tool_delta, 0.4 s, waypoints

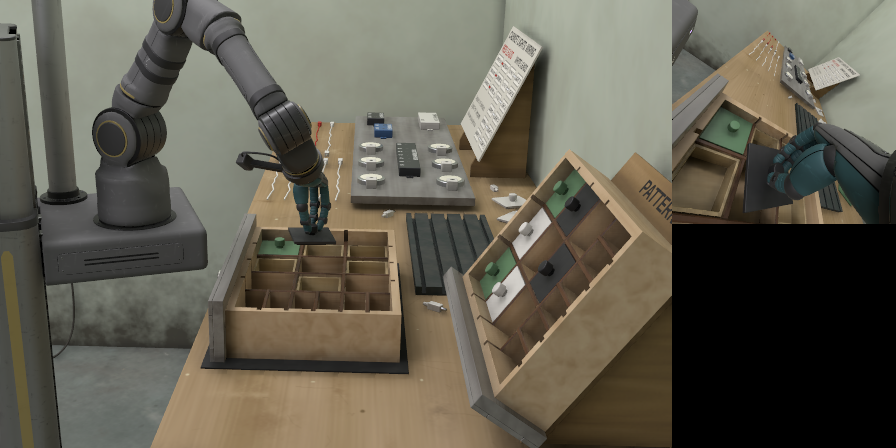R -34 471 1389, 1 100 3, 44 -3 90, 9, tips 13 27 104, 18 50 105, 3 49 106. Base. Camera 593, 0 32 95, 100 -1 0

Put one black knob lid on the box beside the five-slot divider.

R457438508500499517491t502521492i499487495m500492496
